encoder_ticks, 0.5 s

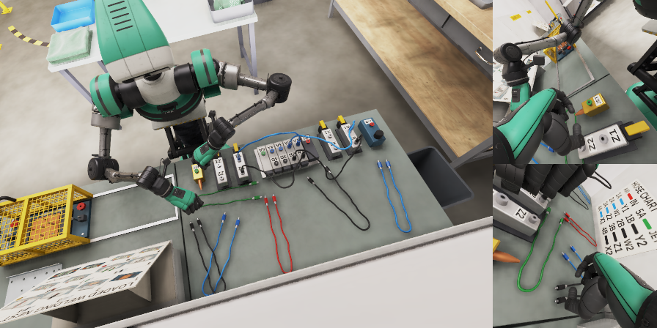R joints 68 24 -51 101 55 -78 -14, 552 5 101, 23 -10 -97, 39 92 -1, 11, tips 18 28 106, 18 66 108, 6 43 74, -10 40 66, -22 40 59. L joints 81 65 -60 126 105 -70 -25, 392 111 142, 0 0 -100, -12 99 0, 12, tips 17 -28 107, 17 -66 108, 7 -43 74, -10 -40 66, -21 -39 60. Torso joints 198. Base. Camera 888 234 992, -46 3 -89, 25 96 -9
2820,2324,1471,3194,2676,1159,1894,11,18,28,106,18,66,108,6,43,74,-10,40,66,-22,40,59,2966,2786,1361,3482,3246,1249,1764,12,17,-28,107,17,-66,108,7,-43,74,-10,-40,66,-21,-39,60,198,0,0,2048

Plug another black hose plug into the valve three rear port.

2863,2123,1399,2919,2569,1260,1906,11,17,28,106,17,66,108,6,43,74,-10,40,66,-22,40,59,2965,2786,1361,3482,3247,1250,1763,12,17,-28,107,17,-67,108,7,-44,74,-10,-41,65,-21,-39,60,198,0,0,2048
